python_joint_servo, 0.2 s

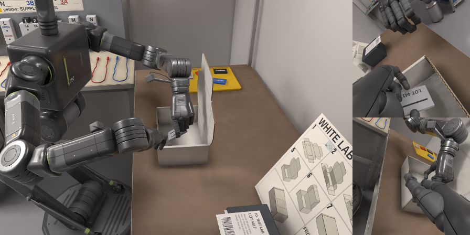R joints 61 60 -36 81 115 -99 -60, 447 -341 120, -10 15 -98, 11 98 14, 0, tips 65 95 80, 23 80 105, 5 84 111, -13 78 106, -32 69 91. L joints 78 -1 -65 67 75 -70 -14, 514 -160 81, -1 -1 -100, -26 97 -1, 25, tips 16 -19 107, 17 -74 108, 7 -45 63, -10 -43 56, -22 -42 51. Torso joints 275. Base. Camera 684 -1005 720, -17 81 -56, 98 19 -1
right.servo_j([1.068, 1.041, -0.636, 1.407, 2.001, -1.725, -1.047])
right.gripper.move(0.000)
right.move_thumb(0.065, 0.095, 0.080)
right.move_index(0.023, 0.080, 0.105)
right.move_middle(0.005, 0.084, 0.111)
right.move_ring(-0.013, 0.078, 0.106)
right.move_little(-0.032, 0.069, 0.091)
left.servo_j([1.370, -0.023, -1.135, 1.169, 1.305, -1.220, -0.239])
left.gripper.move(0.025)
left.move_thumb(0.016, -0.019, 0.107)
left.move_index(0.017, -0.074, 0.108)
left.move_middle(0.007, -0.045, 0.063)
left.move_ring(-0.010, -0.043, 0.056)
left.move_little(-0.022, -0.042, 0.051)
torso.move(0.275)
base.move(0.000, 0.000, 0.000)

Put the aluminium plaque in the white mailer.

right.move_thumb(0.064, 0.095, 0.080)
right.move_index(0.023, 0.081, 0.105)
right.move_ring(-0.014, 0.079, 0.106)
right.move_little(-0.031, 0.069, 0.091)
left.servo_j([1.288, -0.015, -1.163, 1.160, 1.258, -1.149, -0.274])
left.gripper.move(0.010)
left.move_thumb(0.017, -0.025, 0.105)
left.move_index(0.018, -0.067, 0.106)
left.move_ring(-0.011, -0.042, 0.056)
